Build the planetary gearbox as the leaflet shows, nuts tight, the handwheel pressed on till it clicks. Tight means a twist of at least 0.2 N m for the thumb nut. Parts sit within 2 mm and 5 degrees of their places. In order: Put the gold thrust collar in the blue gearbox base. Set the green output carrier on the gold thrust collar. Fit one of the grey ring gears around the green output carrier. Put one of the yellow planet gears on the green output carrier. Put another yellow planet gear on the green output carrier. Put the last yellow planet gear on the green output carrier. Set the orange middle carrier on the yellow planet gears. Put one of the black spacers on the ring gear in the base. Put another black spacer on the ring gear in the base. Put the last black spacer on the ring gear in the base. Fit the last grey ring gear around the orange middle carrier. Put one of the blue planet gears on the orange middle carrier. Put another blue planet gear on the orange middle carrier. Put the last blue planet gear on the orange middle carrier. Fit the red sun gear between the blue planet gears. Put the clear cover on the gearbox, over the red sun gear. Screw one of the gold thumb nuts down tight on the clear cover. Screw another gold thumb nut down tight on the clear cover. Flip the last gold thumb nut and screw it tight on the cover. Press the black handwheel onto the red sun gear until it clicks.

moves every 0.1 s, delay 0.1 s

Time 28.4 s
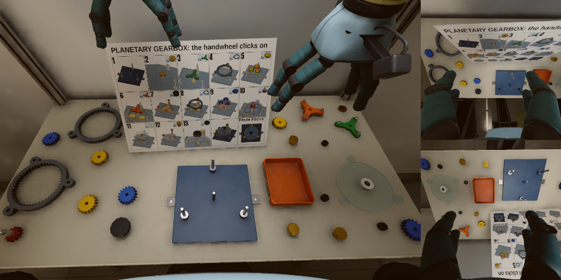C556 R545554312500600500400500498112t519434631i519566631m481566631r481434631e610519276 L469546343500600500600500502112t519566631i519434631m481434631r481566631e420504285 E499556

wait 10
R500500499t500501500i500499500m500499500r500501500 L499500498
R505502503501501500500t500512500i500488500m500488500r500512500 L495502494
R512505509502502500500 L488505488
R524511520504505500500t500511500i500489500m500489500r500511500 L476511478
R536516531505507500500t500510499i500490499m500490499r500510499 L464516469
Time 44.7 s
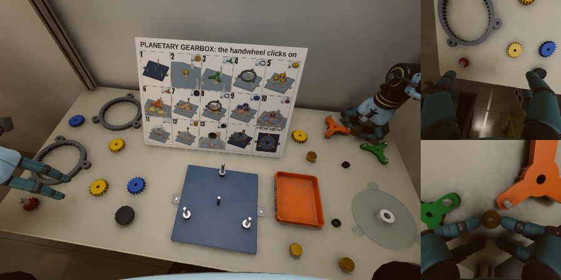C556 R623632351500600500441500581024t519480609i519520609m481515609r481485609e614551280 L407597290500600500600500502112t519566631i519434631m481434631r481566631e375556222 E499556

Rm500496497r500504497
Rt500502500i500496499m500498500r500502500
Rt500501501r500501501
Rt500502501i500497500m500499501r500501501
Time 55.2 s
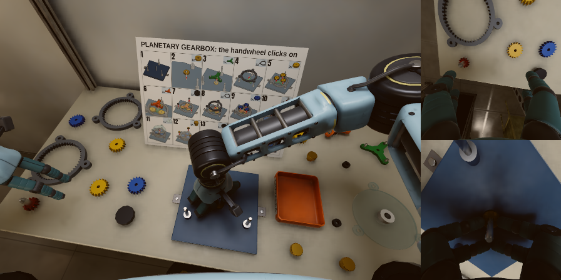C556 R505628293507600497419504441015t519484609i519516608m481507605r481493605e573548305 L407597290500600500600500502112t519566631i519434631m481434631r481566631e376556222 E499556

R501500500i500493496
R501499500t500502499i500497498
Rt500499500i500501500m500501500r500499500
R501497499t500497500i500503500m500503500r500497500
R501491499t500495500i500505500m500505500r500495500
R502482499t500492501i500508501m500514503r500486503
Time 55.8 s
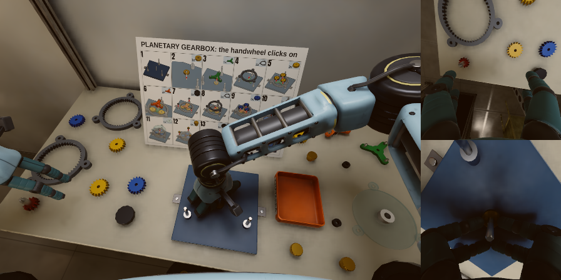C556 R505628294507600498419504441018t519483609i519517608m481508605r481491605e573548305 L407597290500600500600500502112t519566631i519434631m481434631r481566631e376556222 E499556

R505467500m500514503r500486503
R512455502m500512503r500488503
R532457509500502500500m500507502
R554468515499504500500
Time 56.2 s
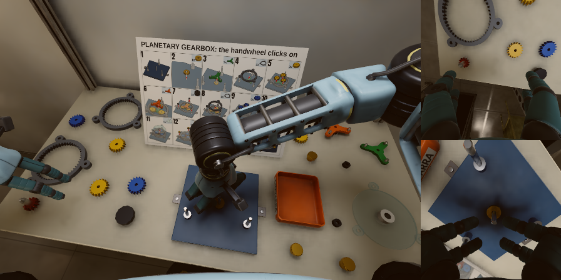C556 R508615295506600498419504442032t519476610i519524609m481523608r481477608e579542304 L408597290500600500600500502112t519566631i519434631m481434631r481566631e376556222 E499556

R570480520499507500500m500502501r500498501e570486469
R578486522499509500500
R580489523499511499500
R581491522499511499500
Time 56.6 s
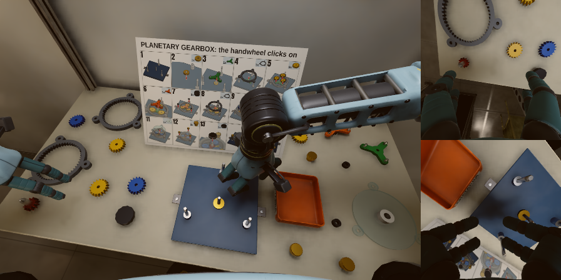C556 R528610301505600497415503448032t519476610i519524609m481524609r481476609e596539296 L407597290500600500600500502112t519566631i519434631m481434631r481566631e376557222 E499556

R581493522499511499500
R581493523499511499500
R582494523499511499500
R582494523499512499500
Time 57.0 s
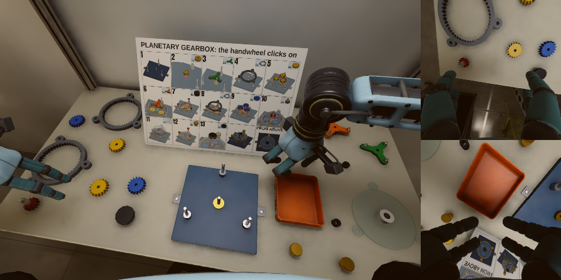C556 R553607308504600495409502459033t519476610i519524609m481524609r481475609e616540278 L407597290500600500600500502112t519566631i519434631m481434631r481566631e376557222 E499556

R582495523499512499500
R581495523499511499500
R581496523499511499500
R582497522499511499500
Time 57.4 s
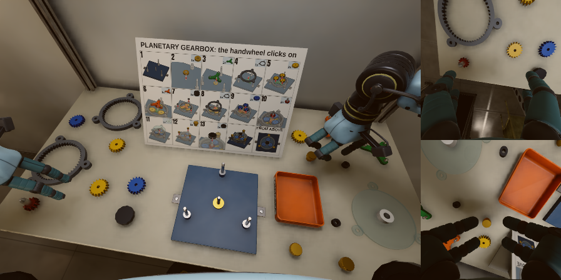C556 R579606316503600493404501470033t519476610i519524609m481524609r481475609e624543262 L407597290500600500600500502112t519566631i519434631m481434631r481566631e375557222 E499556

R582497522500511499500
R582498522500511499500
R580499522500511499500
R577500522500510499500
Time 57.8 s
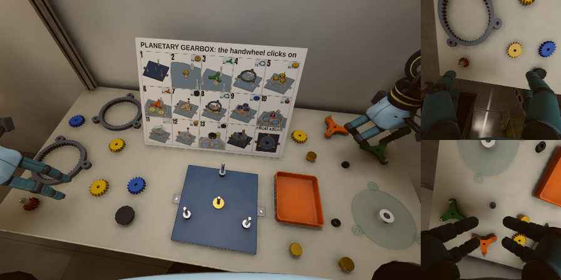C556 R605605323501600491402500482033t519476610i519524609m481524609r481475609e626544255 L407597290500600500600500502112t519566631i519434631m481434631r481566631e375557222 E499556

R569503519e497496511 Le500500502
R557506515
R538509510
R520511504
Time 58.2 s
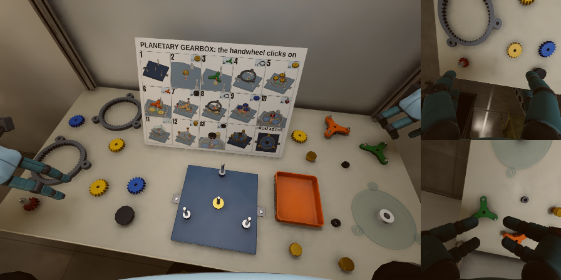C556 R626606330500600491401499489033t519476610i519524609m481524609r481475609e625543258 L407597290500600500600500502112t519566631i519434631m481434631r481566631e375557222 E499556

R508509501
hold
hold
hold
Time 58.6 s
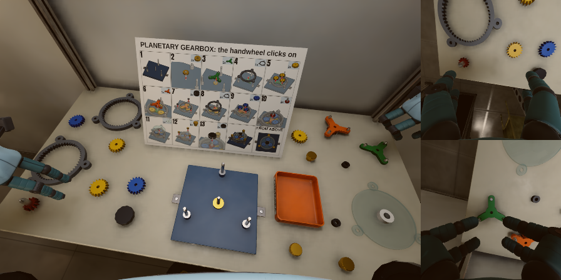C556 R629609330501600491401500489033t519476610i519524609m481524609r481475609e625544259 L407597290500600500600500502112t519566631i519434631m481434631r481566631e375557222 E499556

hold
R499500499
hold
Rt500495507i500505507m500505507r500495507
Rt500483517i500518518m500518518r500482518
Rt500469520i500533521m500533521r500468521
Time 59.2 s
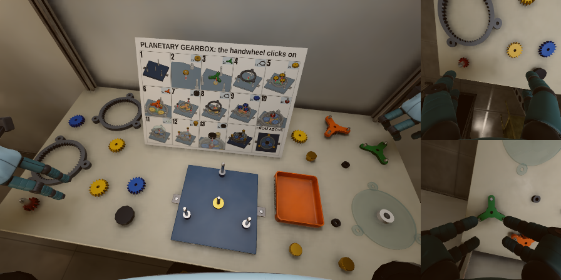C556 R629609330502600491401501489037t519473613i519526612m481527612r481473612e625544259 L407597290500600500600500502112t519566631i519434631m481434631r481566631e375557222 E499556

Rt500466514i500533516m500533516r500467516
Rt500477507i500527507m500527507r500473507
R500499499i500515501
Rt500495500m500507500
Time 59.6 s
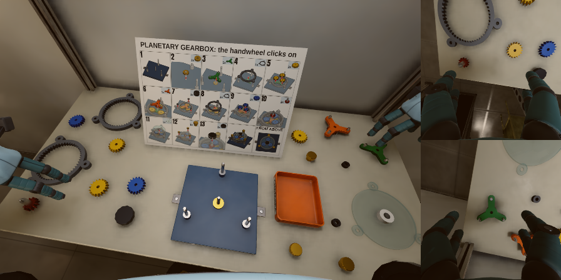C556 R629609330502600491401501489108t519437631i519561632m481562631r481438631e625544259 L407597290500600500600500502112t519566631i519434631m481434631r481566631e375557222 E499556

hold
R500500499t500504499i500494500m500494500r500506500
R500505499t500506500i500496501m500495501r500505501
R500512499t500505502i500491503m500492503r500508503
R499524499500500501500t500504500i500496500m500496500r500504500
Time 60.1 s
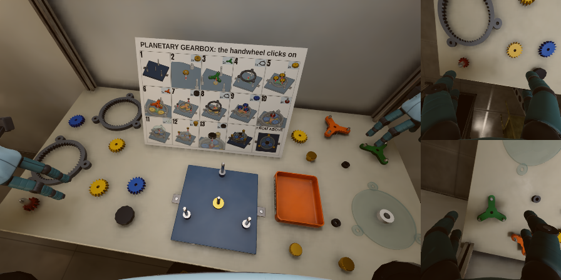C556 R629609330502600491401501489107t519439631i519562631m481562632r481438632e625544259 L407597290500600500600500502112t519566631i519434631m481434631r481566631e375557222 E499556

R499534499t500503499m500498499r500502499
R499538499t500501498m500500498r500500498
R499535499t500503499i500498499m500499499r500501499
R500527498i500497499m500497499r500503499
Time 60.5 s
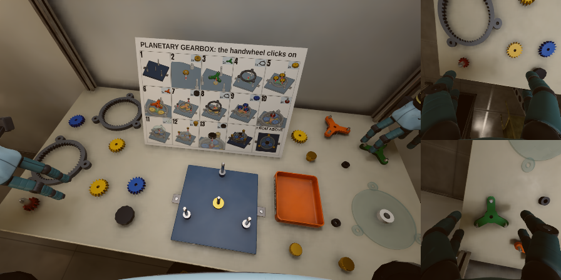C556 R629619330501600491401500489099t519443631i519558632m481558632r481442632e624545261 L407597290500600500600500502112t519566631i519434631m481434631r481566631e375557222 E499556

R500518498t500504501i500497501m500497501r500503501
R500511499t500508502i500490502m500489502r500511502
Rt500501500i500499500m500499500r500502500
Rt500498499m500500499r500500499
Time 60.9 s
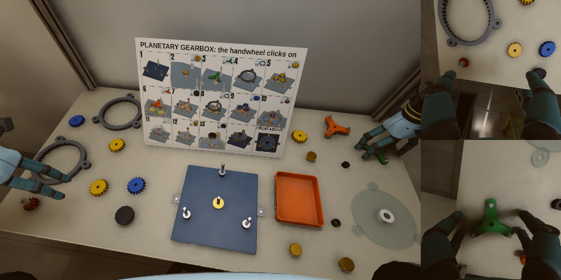C556 R629626330501600491401500489091t519447632i519554632m481555632r481445632e624547263 L407597290500600500600500502112t519566631i519434631m481434631r481566631e375557222 E499556

R499501499500501500500t500496499
hold
hold
hold
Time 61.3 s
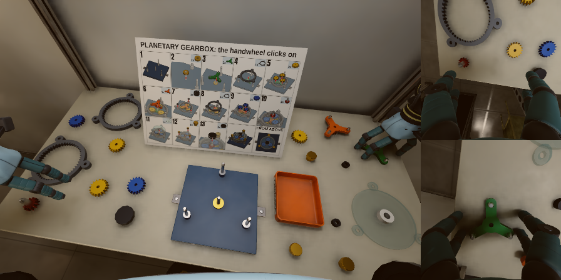C556 R629627330501600491400500490092t519445631i519554632m481554631r481446631e624547263 L407597290500600500600500502112t519566631i519434631m481434631r481566631e375557222 E499556

hold
hold
hold
R499499499
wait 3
Rt500512500i500489500m500488500r500512500
hold
Rt500512500i500489500m500488500r500512500
Rt500511500i500490500m500501500r500499500
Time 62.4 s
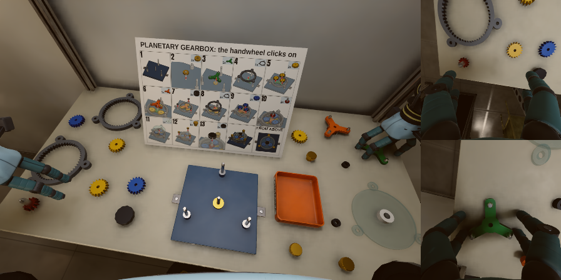C556 R629627330501600491400500490078t519454631i519548632m481548631r481451631e624547263 L407597290500600500600500502112t519566631i519434631m481434631r481566631e375557222 E499556

Rt500512500i500489500m500501500r500499500
Rt500512500i500489500
Rt500512500i500489499
Rt500512500i500488499
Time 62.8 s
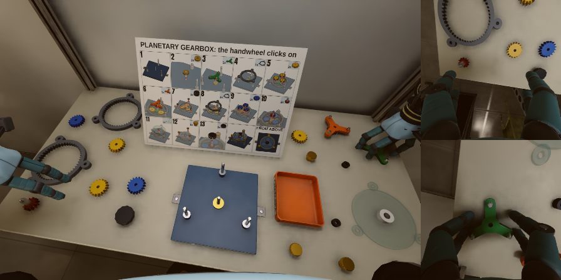C556 R629627330501600491400500490053t519467631i519536632m481549631r481450631e624547263 L407597290500600500600500502112t519566631i519434631m481434631r481566631e375557222 E499556

Rt500512500i500488500
Rt500513500i500488500
Rt500506500i500488500
Rt500506500i500490500
